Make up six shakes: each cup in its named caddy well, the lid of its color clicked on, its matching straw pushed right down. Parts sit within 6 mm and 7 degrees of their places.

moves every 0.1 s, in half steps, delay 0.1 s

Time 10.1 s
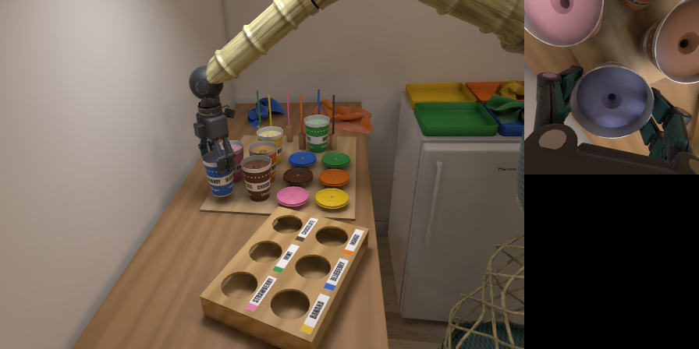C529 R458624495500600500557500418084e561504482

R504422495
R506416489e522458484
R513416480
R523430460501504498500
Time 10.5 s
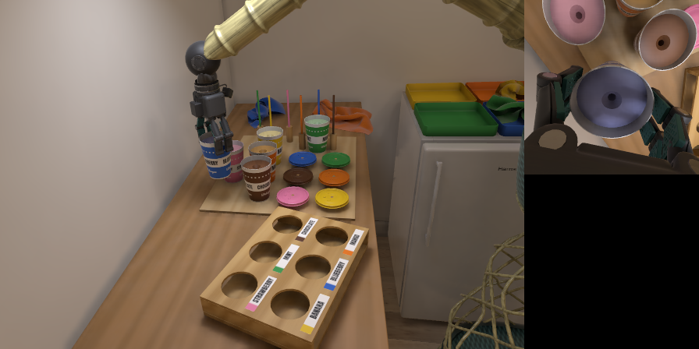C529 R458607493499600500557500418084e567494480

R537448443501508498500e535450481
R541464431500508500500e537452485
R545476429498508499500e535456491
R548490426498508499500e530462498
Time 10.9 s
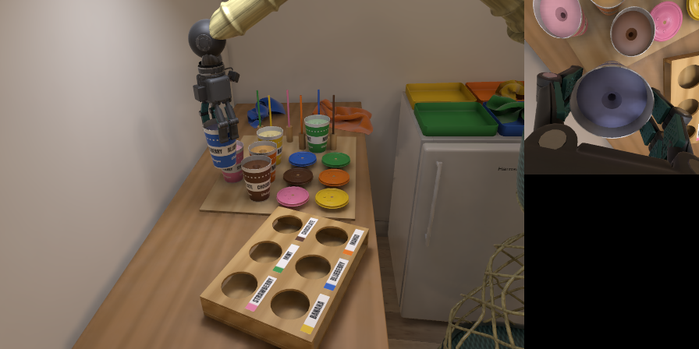C529 R466597480499600501552501415084e575484475

R546494424500508500500e528466494
R546496422498508499500e525472491
R546496422498508499500e524474488
R547496423500508500500e523474490
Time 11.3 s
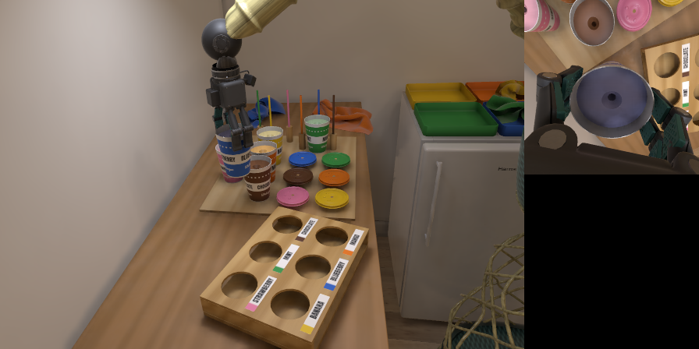C529 R476596464500600500547500412084e581477473

R549496424500508500500e523476490
R549496424498508499500e521480493
R549498424498508499500e519482489
R548498426498508499500e517484491
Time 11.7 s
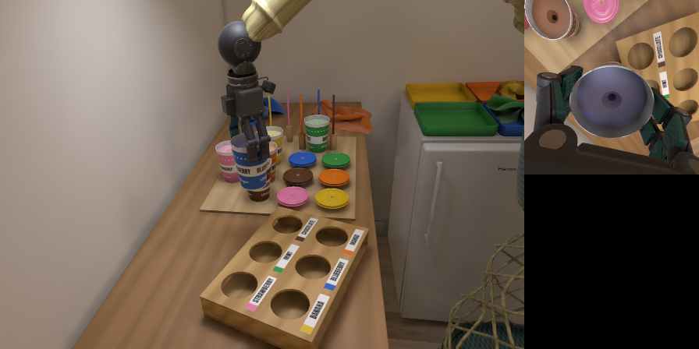C529 R487597447500600501541501409084e586472470

R549498424498508499500e516486489
R548498426500508500500e515488491
R548496426500508500500e511490493
R546496424498508499500e507494498
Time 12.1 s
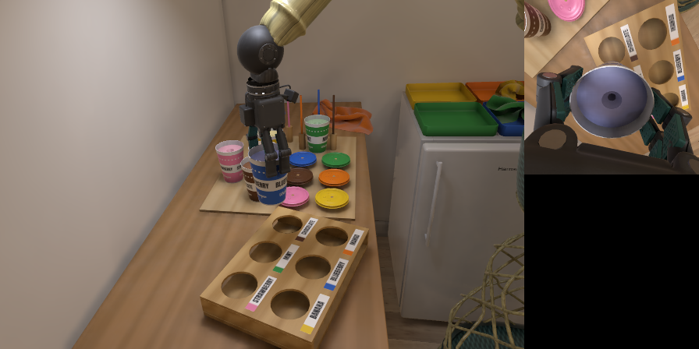C529 R497597430499600501535501406084e589470467

R546498424498508499500e503498502
R546504424500508500500e500500500
R548510426500508500500e494504498
R541524433498506499500e488512493
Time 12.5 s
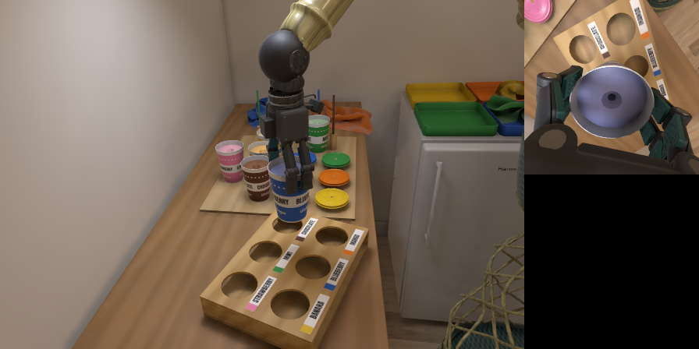C529 R507597414499600501529501404084e589469466

R533538445498506499500e479522494
R521548463e474526495
R512548481e473528502
R508542493e471528515
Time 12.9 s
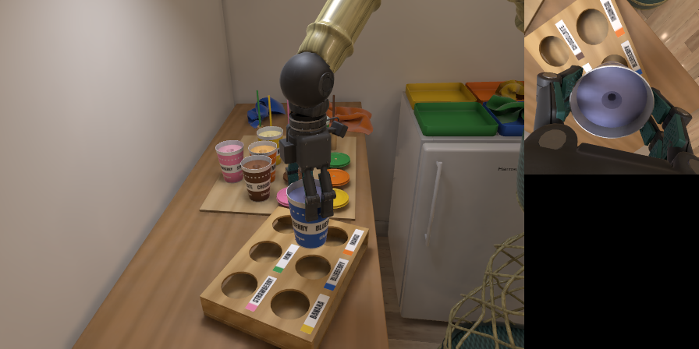C529 R513606403500600501526501403084e584475465

R503534500e477522510
R500522500e487514500
R501512498e494508498
R501504498
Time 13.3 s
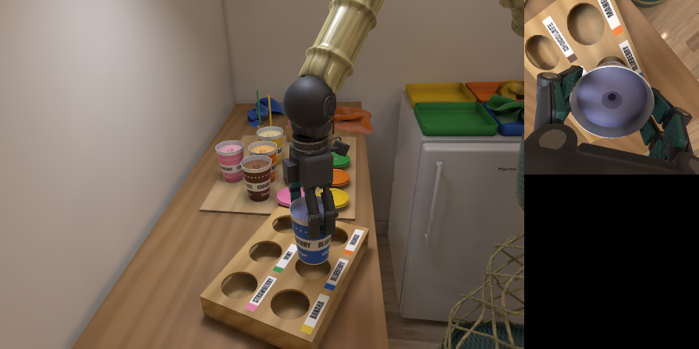C529 R514613403500600500526500403084e581478466

hold
hold
hold
hold
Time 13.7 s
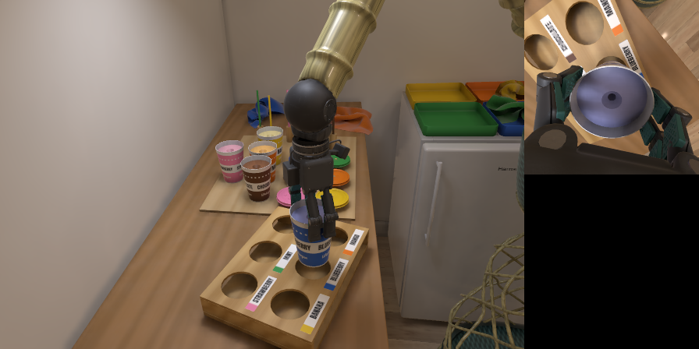C529 R514614403500600500526500403084e580479466

R500500500
R500506500
R502512501
R502518501
R500524500
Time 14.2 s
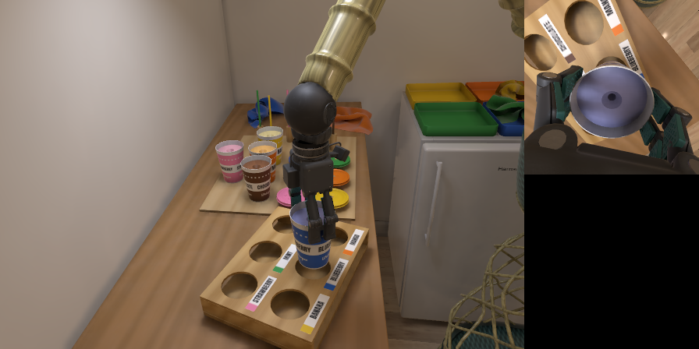C529 R514616403500600500526500403084e579480465

R500530500
R500532503e479522507
R502534501e472528519
R499528502e480524512
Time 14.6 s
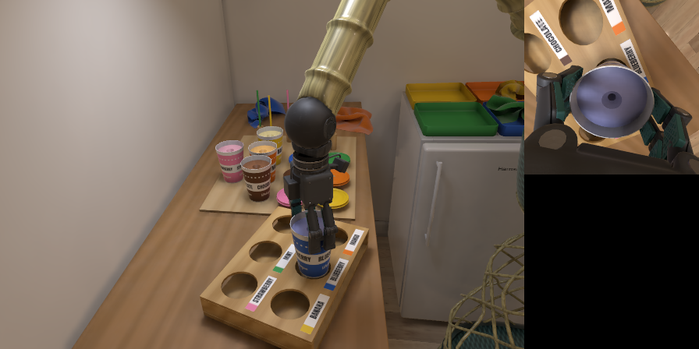C529 R514623403500600501526500403084e575485466

R500522500e489516501
R501512498
R502506501
hold
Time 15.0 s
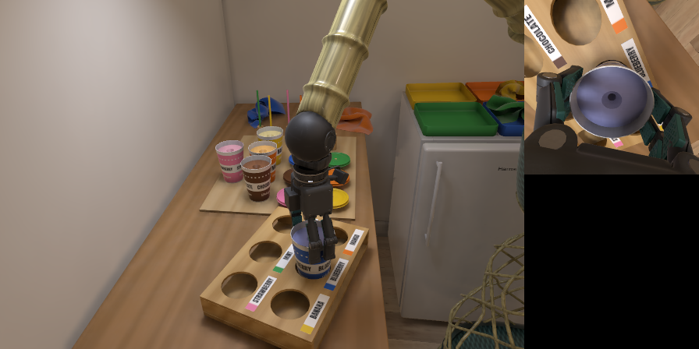C529 R514628403500600500526500403084e573487466

hold
R501498498
hold
hold
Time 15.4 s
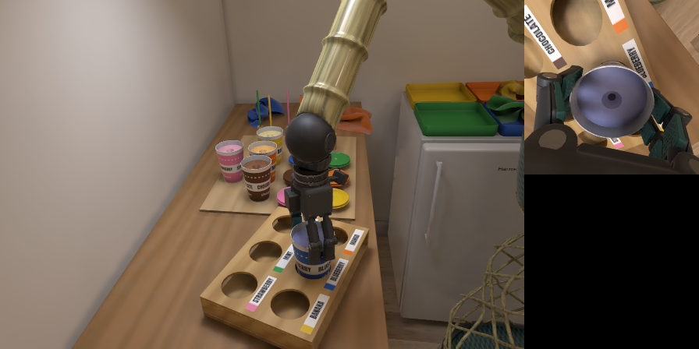C529 R514629403500600500526500403084e573487466

hold
R500498500
R500502500
R500504500
R500506500
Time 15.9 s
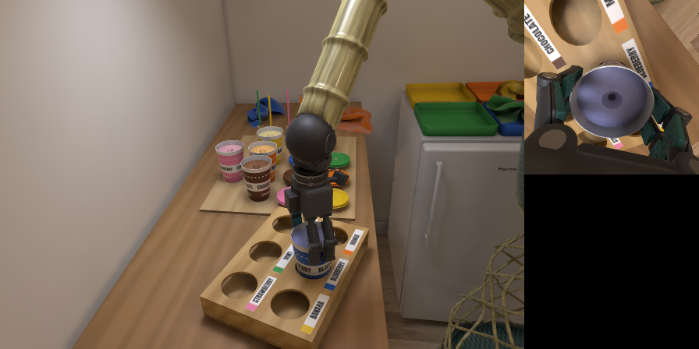C529 R514629403500600500526500403084e573488466

R500504500
R501504498
R501504498
R503506500
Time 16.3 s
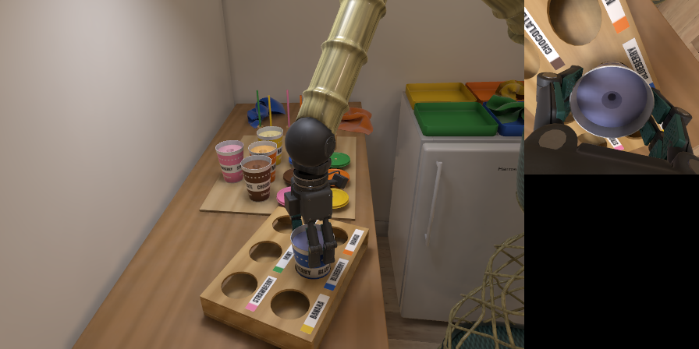C529 R514631403500600500526500403084e572489465

R502506501
R500498500
hold
hold
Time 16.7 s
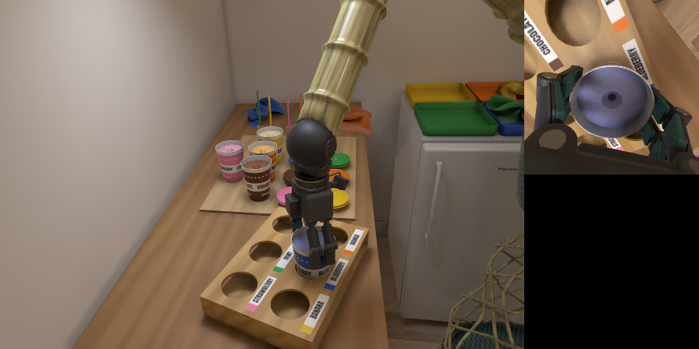C529 R514631403500600500526500403084e573489465

hold
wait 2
R500498500500502500520
hold
hold
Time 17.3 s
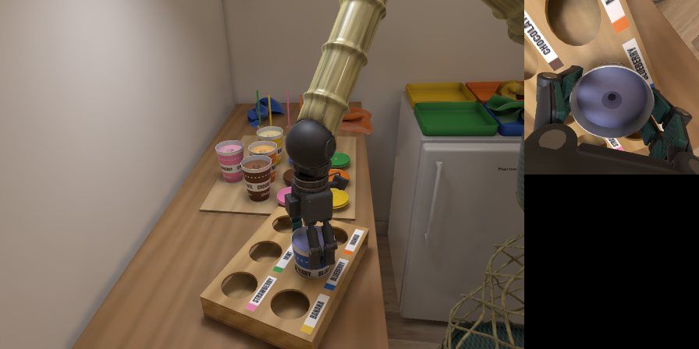C529 R514631403500600500525500403091e573489465

hold
hold
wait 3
R500494500
R500484500
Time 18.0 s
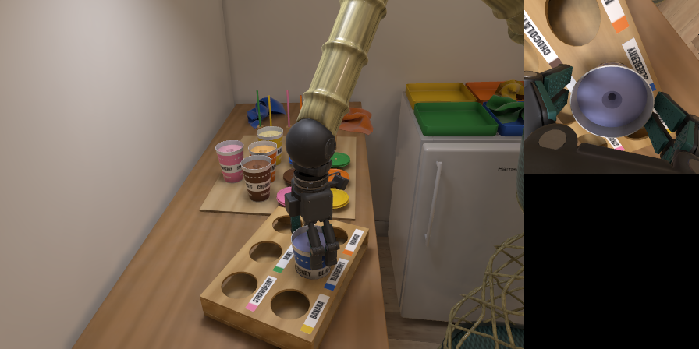C529 R514631403500600500525500403104e573488465

R503468500
R502456501
R497440510
R490432523
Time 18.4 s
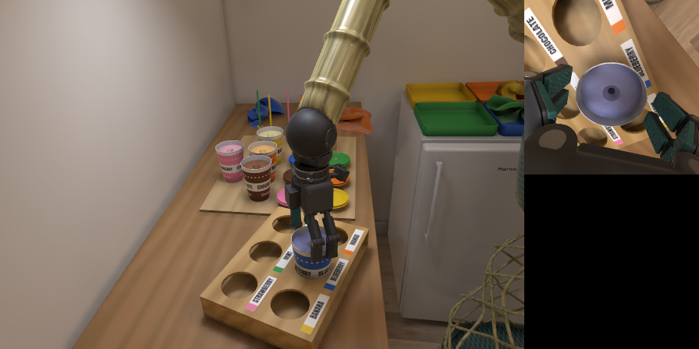C529 R514623403500600500525500403104e576483467

R480442548
R469458572e504486569
R464478589
R461494596
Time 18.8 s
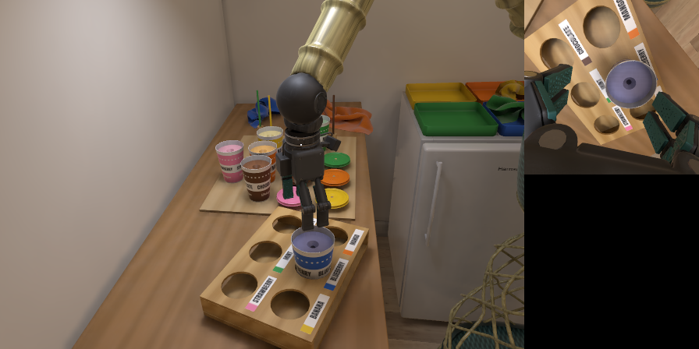C529 R509612415500600500525500403104e578479481

R461500596
R462498592
R460498593e495514565
R458500594
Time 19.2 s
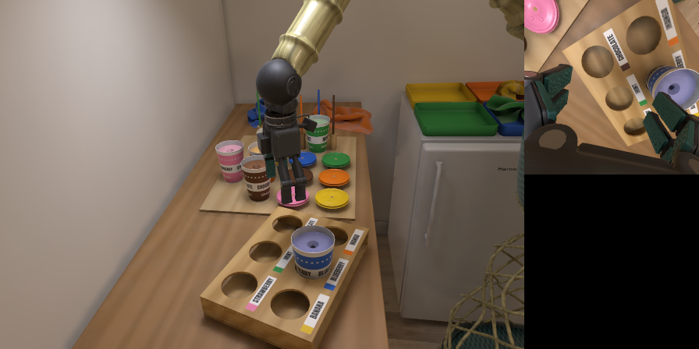C529 R500611436500600500525500403104e577481495

R458500597
R459498595
R460498593
R462500595e497522559
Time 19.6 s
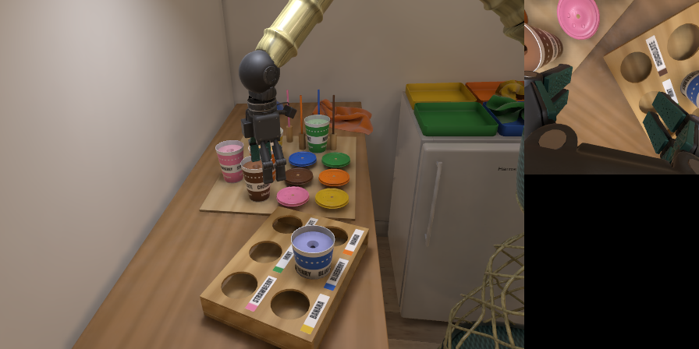C529 R492611455500600500525500403104e577484505

R461500596
R460502598
R460502593
R459500592
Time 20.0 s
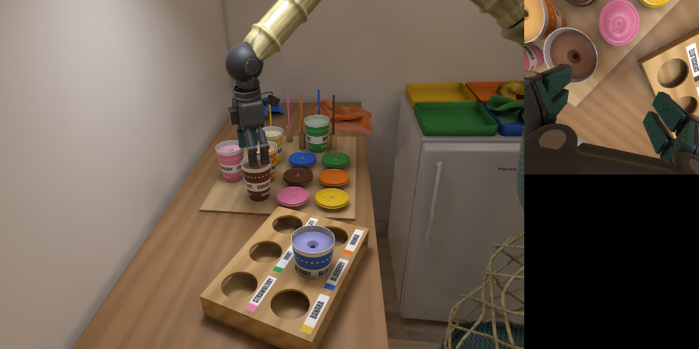C529 R483612479500600500525500403104e576491520

R459500592
R460500593e496534548
R460500593
R462502592
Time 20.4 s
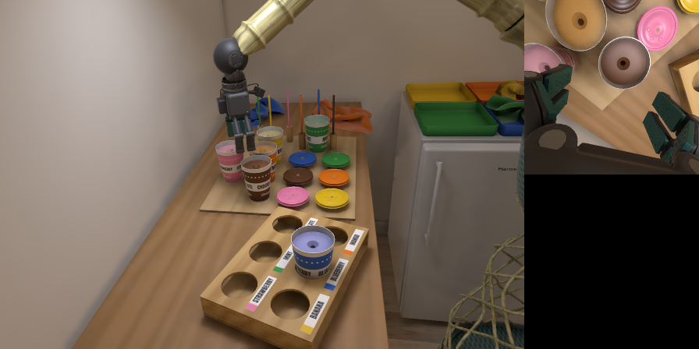C529 R474612499500600500525500403104e575498530

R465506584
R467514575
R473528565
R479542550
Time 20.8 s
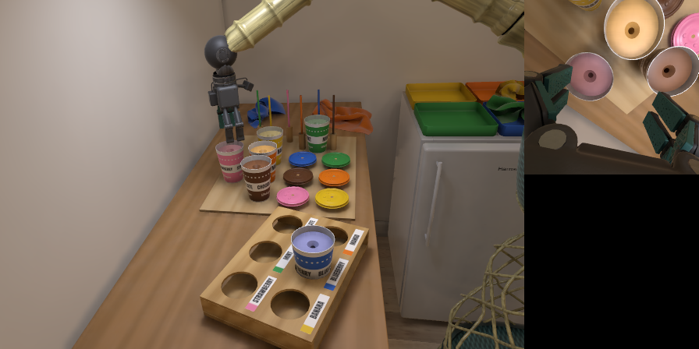C529 R466614517500600500525500403104e573506535

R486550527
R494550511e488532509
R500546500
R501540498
